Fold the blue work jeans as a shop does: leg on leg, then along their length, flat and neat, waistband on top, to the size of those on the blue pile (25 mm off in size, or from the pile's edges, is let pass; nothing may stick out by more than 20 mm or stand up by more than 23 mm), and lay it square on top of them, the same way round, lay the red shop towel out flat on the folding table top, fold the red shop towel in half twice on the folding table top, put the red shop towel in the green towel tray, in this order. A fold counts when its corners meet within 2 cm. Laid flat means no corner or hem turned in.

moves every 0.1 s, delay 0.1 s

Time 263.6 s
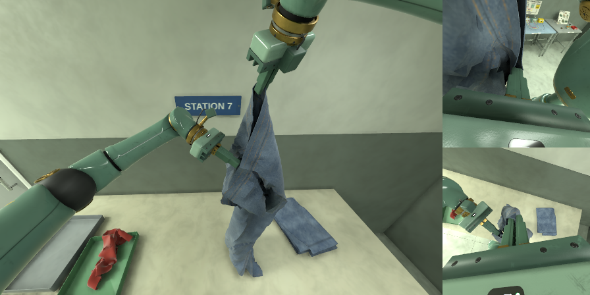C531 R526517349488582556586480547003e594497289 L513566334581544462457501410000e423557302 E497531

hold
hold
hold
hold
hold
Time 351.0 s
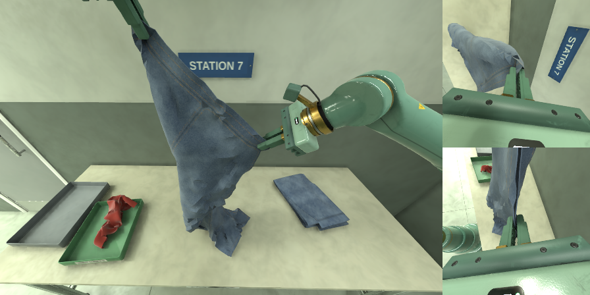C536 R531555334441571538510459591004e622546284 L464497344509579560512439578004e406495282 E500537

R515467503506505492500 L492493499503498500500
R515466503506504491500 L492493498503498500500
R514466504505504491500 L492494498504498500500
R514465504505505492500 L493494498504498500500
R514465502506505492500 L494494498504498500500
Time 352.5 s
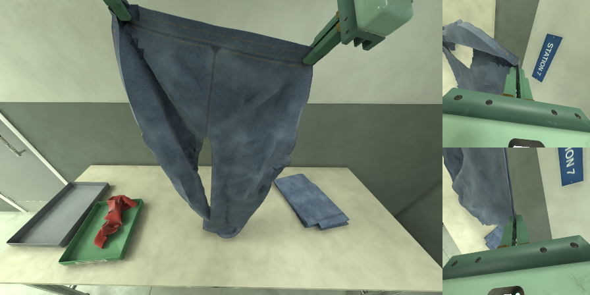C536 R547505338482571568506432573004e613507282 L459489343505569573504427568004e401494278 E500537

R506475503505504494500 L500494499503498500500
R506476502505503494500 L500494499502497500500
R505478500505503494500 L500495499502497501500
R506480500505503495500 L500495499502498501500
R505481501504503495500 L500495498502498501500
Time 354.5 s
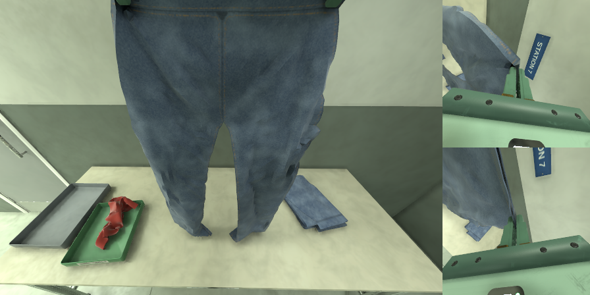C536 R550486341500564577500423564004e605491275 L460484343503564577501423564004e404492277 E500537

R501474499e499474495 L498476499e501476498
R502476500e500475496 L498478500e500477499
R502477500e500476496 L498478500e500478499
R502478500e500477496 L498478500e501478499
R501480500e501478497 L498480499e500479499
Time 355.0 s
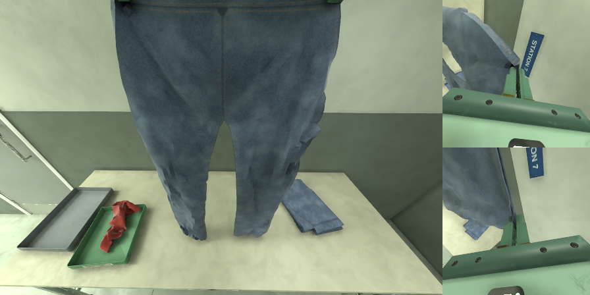C536 R550485341499564577500423564004e605489273 L460483343503564577501423564004e404491277 E500537

R501478499e500477497 L498479498e500479499
R502478499e501478497 L498480499e500479499
R502480500e501478497 L498481499e499480499
R502485500e503480498 L498485499e497482500
R502491500 L498492500
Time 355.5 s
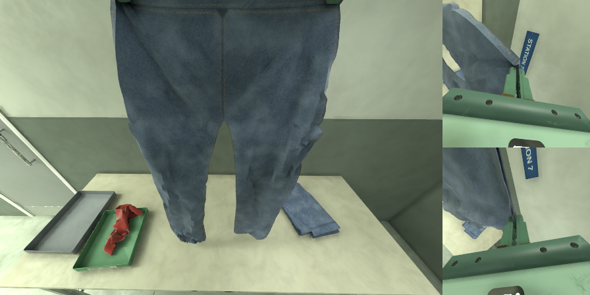C536 R550486341500564577500423564004e605488271 L460484343503564577501423564004e404492278 E500537

L498498500
hold
hold
hold
hold
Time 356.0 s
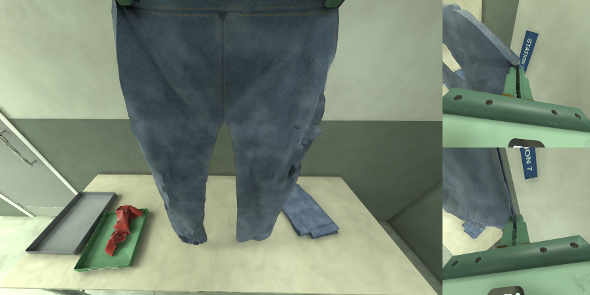C536 R550486341499564577500423564004e605488271 L460484344503564577501423564004e404492278 E500537

hold
hold
hold
hold
hold
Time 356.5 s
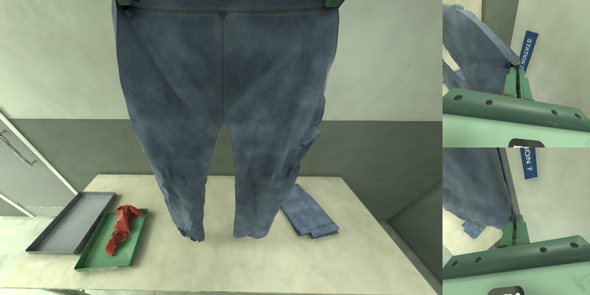C536 R550486341499564577500423564004e605488271 L460484344503564577501423564004e404492278 E500537

hold
hold
hold
hold
hold
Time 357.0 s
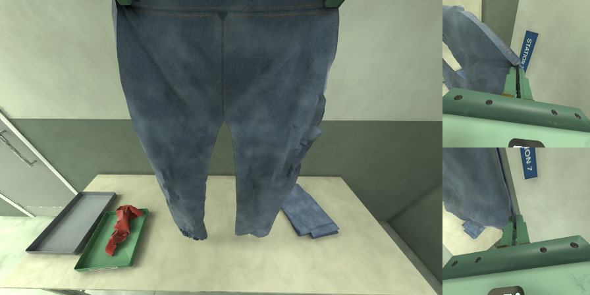C536 R550486341499564577500423564004e605488271 L460484344503564577501423564004e404492278 E500537

hold
hold
hold
hold
hold
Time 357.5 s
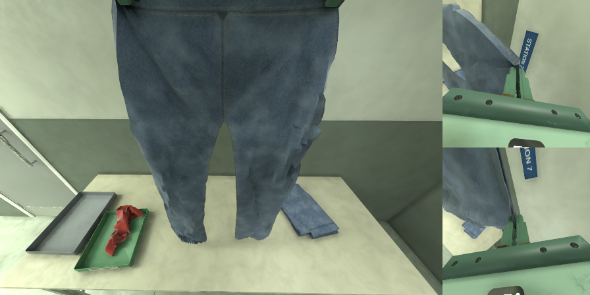C536 R550486341499564577500423564004e605488271 L460484344503564577501423564004e404492278 E500537

hold
hold
hold
hold
hold
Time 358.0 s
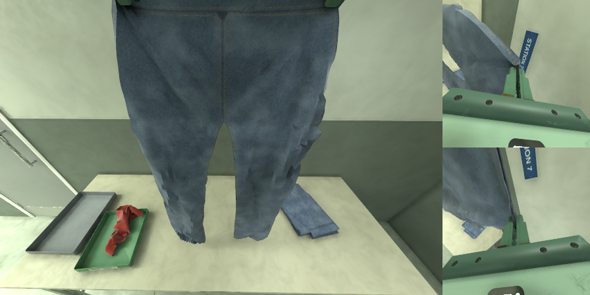C536 R550486341499564577500423564004e605488271 L460484344503564577501423564004e404492278 E500537

hold
hold
hold
hold
hold
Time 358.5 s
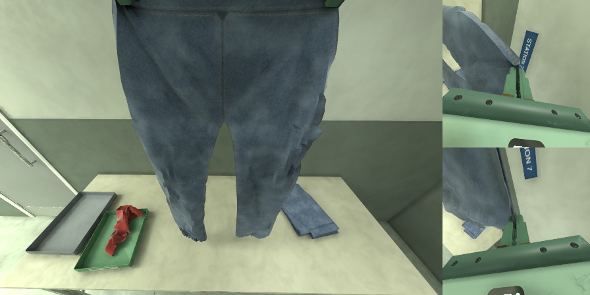C536 R550486341499564577500423564004e605488271 L460484344503564577501423564004e404492278 E500537

hold
hold
hold
hold
hold
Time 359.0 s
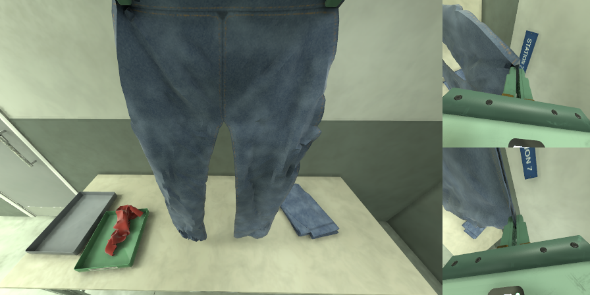C536 R550486341499564577500423564004e605488271 L460484344503564577501423564004e404492278 E500537

hold
hold
hold
hold
hold
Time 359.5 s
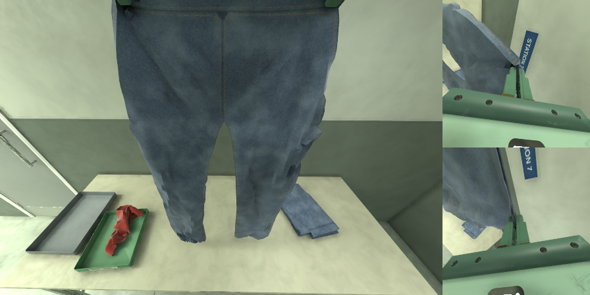C536 R550486341499564577500423564004e605488271 L460484344503564577501423564004e404492278 E500537

hold
hold
hold
hold
hold
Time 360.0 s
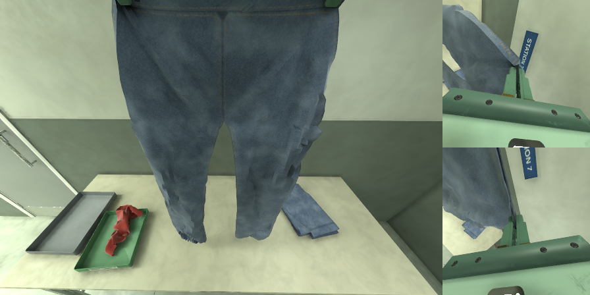C536 R550486341499564577500423564004e605488271 L460484344503564577501423564004e404492278 E500537

hold
hold
hold
hold
hold
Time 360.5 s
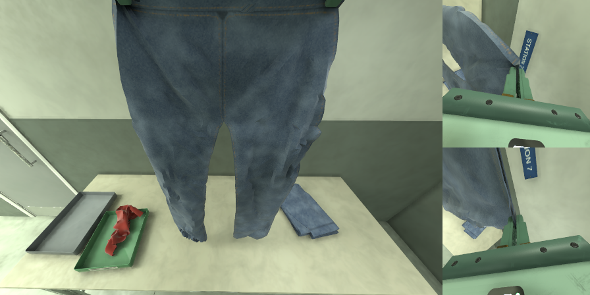C536 R550486341499564577500423564004e605488271 L460484344503564577501423564004e404492278 E500537

hold
hold
hold
hold
hold
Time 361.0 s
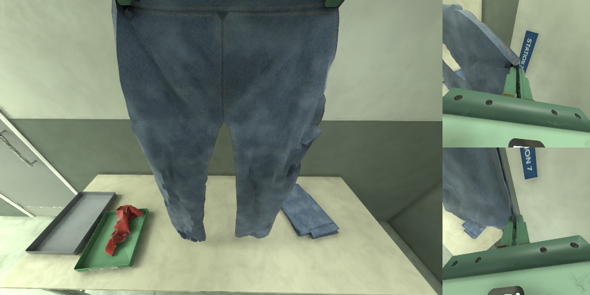C536 R550486341499564577500423564004e605488271 L460484344503564577501423564004e404492278 E500537

hold
hold
hold
hold
hold
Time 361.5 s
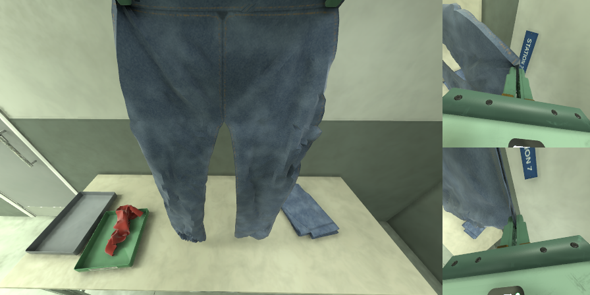C536 R550486341499564577500423564004e605488271 L460484344503564577501423564004e404492278 E500537

hold
hold
hold
hold
hold
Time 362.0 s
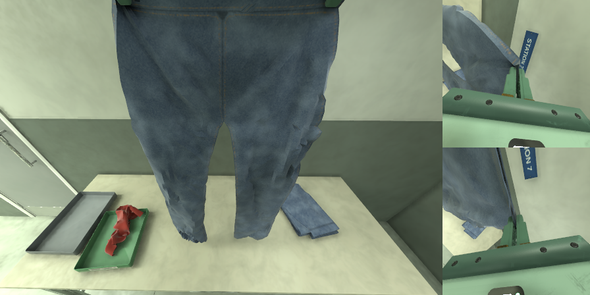C536 R550486341499564577500423564004e605488271 L460484344503564577501423564004e404492278 E500537

hold
hold
hold
hold
hold
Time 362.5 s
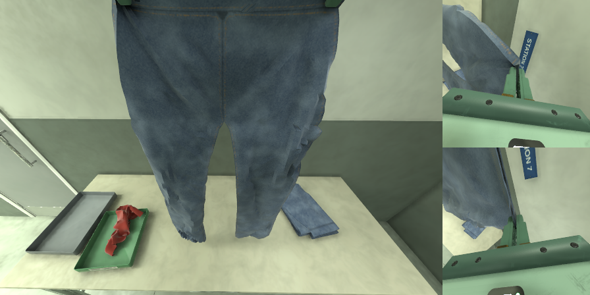C536 R550486341499564577500423564004e605488271 L460484344503564577501423564004e404492278 E500537

hold
hold
hold
hold
hold
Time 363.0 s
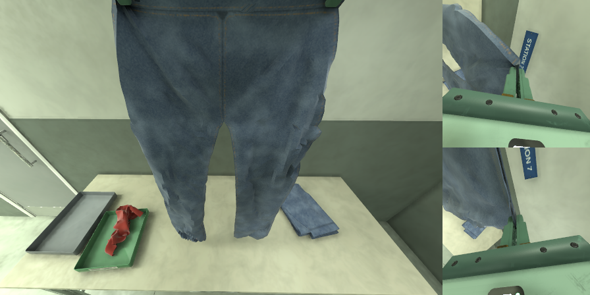C536 R550486341499564577500423564004e605488271 L460484344503564577501423564004e404492278 E500537

hold
hold
hold
hold
hold
hold
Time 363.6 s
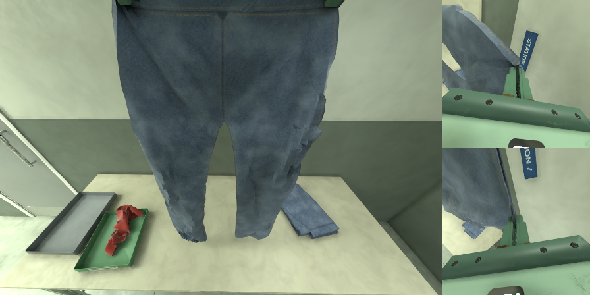C536 R550486341499564577500423564004e605488271 L460484344503564577501423564004e404492278 E500537

hold
hold
hold
hold
hold
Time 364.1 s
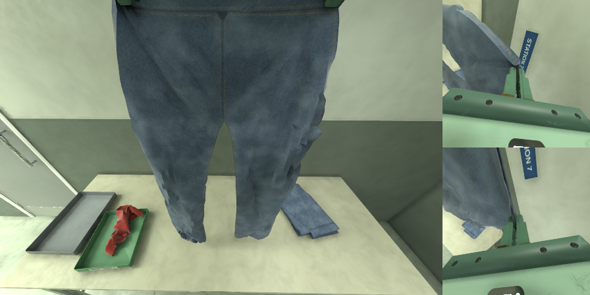C536 R550486341499564577500423564004e605488271 L460484344503564577501423564004e404492278 E500537

hold
hold
hold
hold
hold
hold
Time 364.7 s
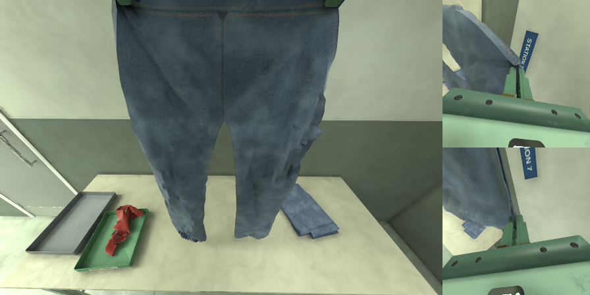C536 R550486341499564577500423564004e605488271 L460484344503564577501423564004e404492278 E500537

hold
hold
hold
R501513502502501499500 L497515501501499501500
R501528504503501499500 L497530503502499501500
R501534507503501499500 L497537506502499501500
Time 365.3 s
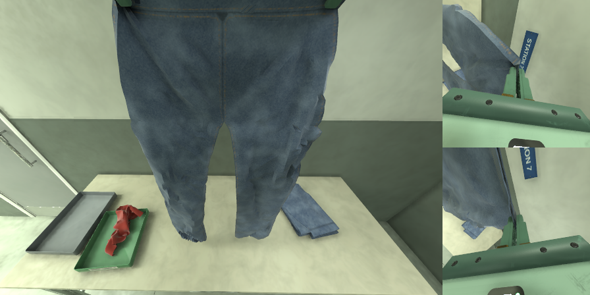C536 R550490342500563578500422563004e607491273 L460488344503563578501422563004e401496279 E500537

R501533509503501499500 L497535507502498501500
R501532510 L497533507
R502530509501500500500 L497530507
R502529509 L497530509
R501530511 L498531511
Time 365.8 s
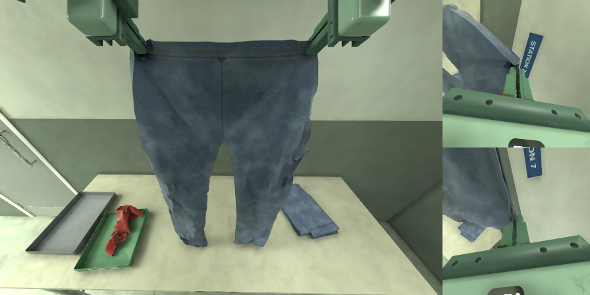C536 R549507346501561579500421561004e612499277 L460506348502561579501421561004e396505283 E500537

R502530513 L497531513
R503529514 L497530514
R502529516 L498530513
R502529517 L499531513
R503529518 L498530514
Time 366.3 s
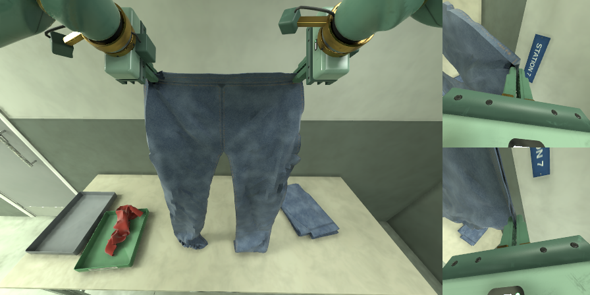C536 R549523354501561579500421561004e613506282 L460522355502561579501421561004e395515287 E500537

R503528518 L497529516
R503527519 L498529518
R502527520 L499529520
R502528520 L499529522e504514508
R503527520 L499528523
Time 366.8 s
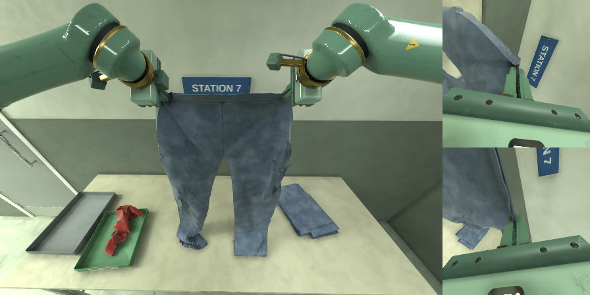C536 R550538364501561579500421561004e612514288 L460537365502561579501421561004e396523291 E500537

R503527522 L498527522
R503527525 L498526521
R503527526 L497526523
R504525527 L497526526
R504525527 L497526527
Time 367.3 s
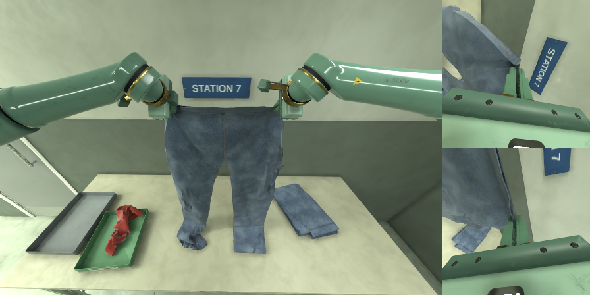C536 R550552377501561579500421561004e608523294 L460551378502561579501421561004e399532296 E500537

R504524527 L497525528
R504524528 L496524528
R503523530 L496523529
R503521532 L496523530
R503520533 L496523532e520512510
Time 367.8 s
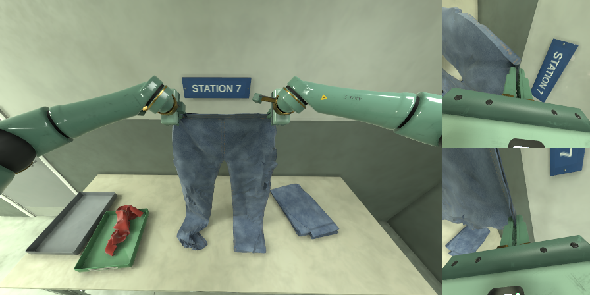C536 R550565393500561579500421561004e600531300 L460564393502561579501421561004e407541301 E500537

R504519533 L497523534
R505519534 L497521536
R505519534 L496519537
R505518531 L495518534
R504511519 L495512520
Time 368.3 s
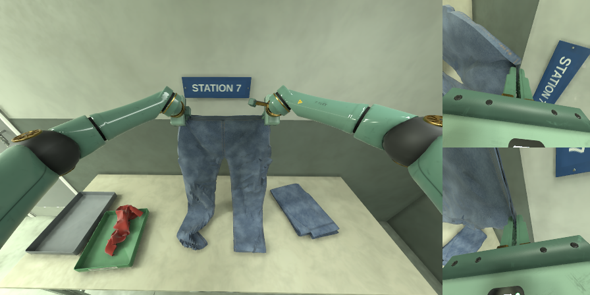C536 R550575411500561579500421561004e586539307 L460575412503562579501421562004e423547307 E500537

R504503507 L495504506
hold
hold
hold
hold
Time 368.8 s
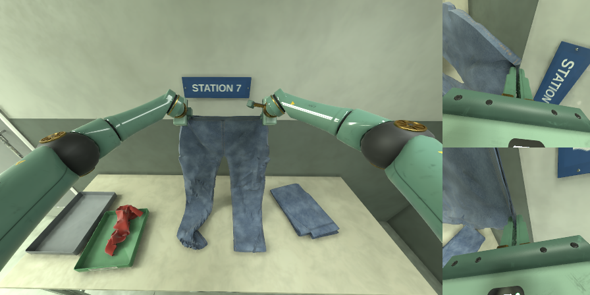C536 R550577415500561579500421561004e584541308 L461576416503561579501421561004e425547307 E500537

R504500500
hold
hold
R504499498 L494500498
R503503498 L494504498
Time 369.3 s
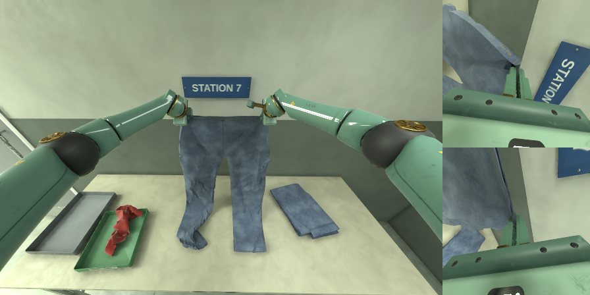C536 R550577415500561579500421561004e584541308 L460577416503561579501421561004e425547307 E500537

R503508499e501505500 L494509499e499509499
R503513499e501511500 L494514500e500516500
R504517499e502517500 L495518500e501521500
R504522499e502521500 L495522499e500523500
R505525499e501523500 L495525499e500525500
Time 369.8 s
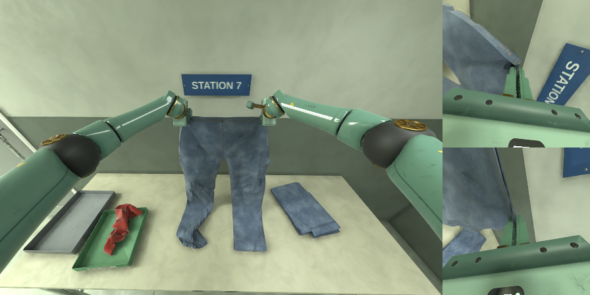C536 R550578414500561579500421561004e584542308 L460578416503561579501421561004e425550307 E500537

R504526499e501524500 L495527498e500527500
R504521499e502521500 L495522499e500523500
R504520499e502521500 L495521499e500522500
R504519499e502520500 L495520499e500521500
R504520499e502521500 L495521499e500522500
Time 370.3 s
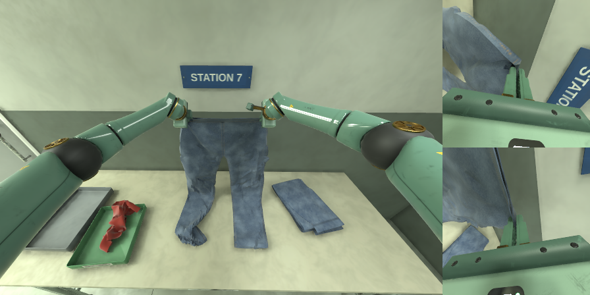C536 R550580414500561579500421561004e584542308 L460579416503561579501421561004e425552307 E500537

R504521499e502522500 L495522499e500523500
R505521499e502521500 L495522499e500523500
R505519499e502520500 L495520499e499521500
R504520499e502521500 L495521498e499522500
R504520499e502521500 L495521498e500522501
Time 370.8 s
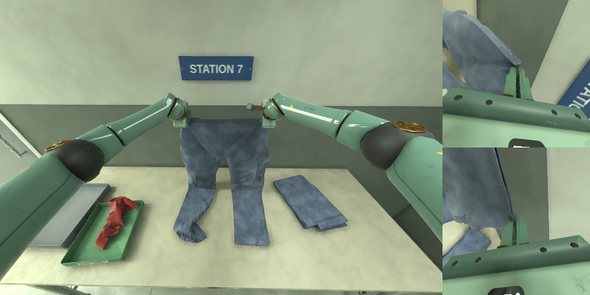C536 R550579414500561579500421561004e584542307 L460579416503561579501421561004e425553306 E500537

R504519499e502520500 L495520499e500521500
R504519499e502518500 L495519499e500519501
R504517499e502517500 L495517499e499517501
R504518499e502519500 L495518499e499519501
R504519499e502520500 L495520499e499521501
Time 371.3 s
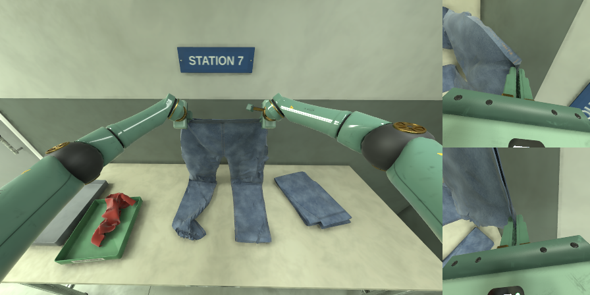C536 R550580414500561580500420561004e584542307 L460579415503561579501421561004e425554306 E500537

R504520499e502520500 L495521499e499522501
R504521499e503521500 L495521499e499522501
R504521499e503521500 L495521499e499522501
R504520499e503520501 L495521499e499522501
R504519499e503520501 L495520499e499522501
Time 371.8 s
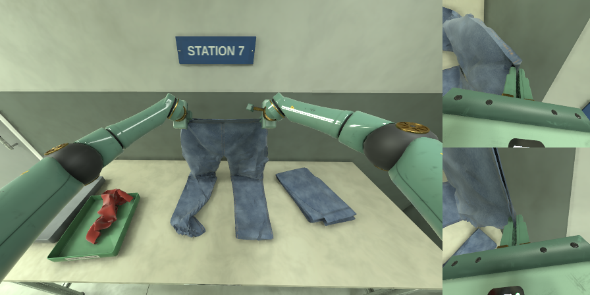C536 R550580413500561580500420561004e585542307 L460579414502561579501421561004e425554306 E500537

R504519499e503519501 L495519499e499521501
R504517499e503518501 L495517499e499520501
R504512499e504515500 L495513499e498518501
R504508499e504511500 L495509499e498513501
R505503499
